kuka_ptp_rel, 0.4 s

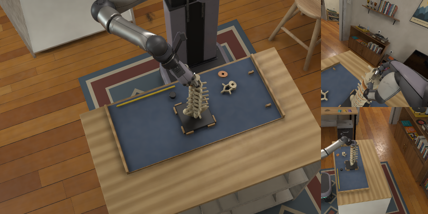R joints 108 82 86 113 -77 -58 31, 476 -210 1112, -5 44 -90, 99 13 1, 14, tips 16 21 90, 14 58 92, 5 38 53, -8 36 47. Torso joints 806. Base. Camera 1182 -480 2475, -43 8 -90, 33 94 -7

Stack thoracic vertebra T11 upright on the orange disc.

PTP_REL {A1 -0.15, A2 0.29, A3 -0.30, A4 0.25, A5 -0.13, A6 0.39, A7 -0.15}
GRIP(0.0)
